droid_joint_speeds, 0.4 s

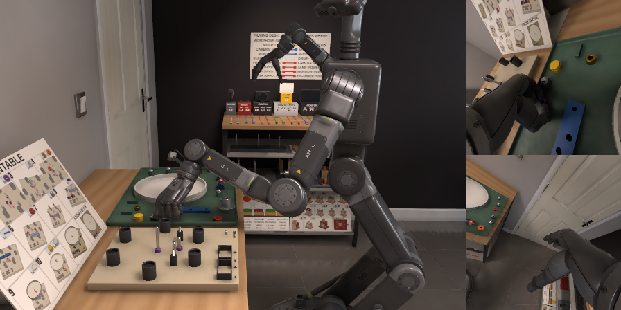R joints 80 87 -37 135 -88 95 -133, 305 -331 353, 0 0 -100, 100 0 0, 96, tips 15 -12 123, 21 106 124, 4 106 125, -13 107 122, -28 104 102. L joints 20 28 -16 98 -4 -99 71, 472 373 -1, 0 0 -100, -47 -88 0, 4, tips 18 -33 106, 19 -59 107, 7 -44 71, -10 -40 63, -21 -39 57. Torso joints 360. Base. Camera 40 1368 524, 23 -93 -28, -97 -24 1

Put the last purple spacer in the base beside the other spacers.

[0.00, 0.00, 0.00, 0.00, 0.00, 0.00, 0.00, 0.00, 0.000, 0.000, 0.000, 0.000, 0.000, 0.000, 0.000, 0.000, 0.000, 0.000, 0.000, 0.000, 0.000, 0.000, 0.000, 0.01, 0.00, 0.00, 0.03, 0.00, -0.04, -0.01, 1.00, 0.000, 0.000, 0.000, -0.002, 0.002, -0.001, 0.000, 0.000, -0.007, 0.000, 0.000, -0.007, 0.000, -0.003, -0.006, 0.000, 0.000, 0.000, 0.000]
